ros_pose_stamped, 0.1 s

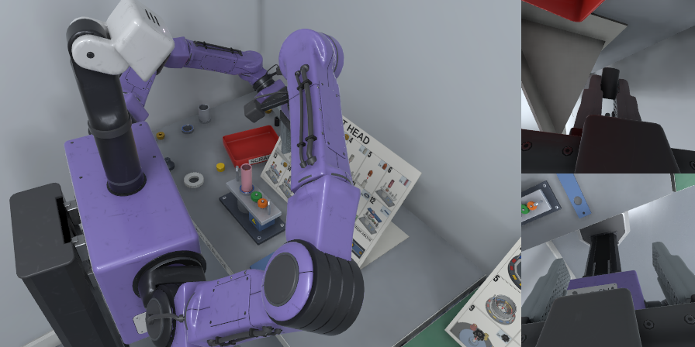R 341 -109 444, 0 0 -100, 0 -100 0, 94. L 586 389 112, 33 -74 -59, 92 40 1, 17. Base. Camera 24 -637 1014, 29 65 -70, 91 -41 0
right_pose: {position: {x: 0.3414, y: -0.1093, z: 0.4435}, orientation: {x: -1.000, y: -0.001, z: 0.000, w: 0.000}}
right_gripper: {position: 0.0940}
left_pose: {position: {x: 0.5861, y: 0.3888, z: 0.1117}, orientation: {x: 0.489, y: 0.745, z: -0.246, w: 0.382}}
left_gripper: {position: 0.0167}
base: {forward: 0.0000, left: 0.0000, turn_left: 0.000}

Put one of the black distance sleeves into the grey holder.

right_pose: {position: {x: 0.3413, y: -0.1097, z: 0.4436}, orientation: {x: -1.000, y: -0.001, z: -0.001, w: 0.000}}
left_pose: {position: {x: 0.5156, y: 0.3780, z: 0.1335}, orientation: {x: 0.491, y: 0.742, z: -0.251, w: 0.381}}
left_gripper: {position: 0.0005}
base: {forward: 0.0000, left: -0.0001, turn_left: 0.000}
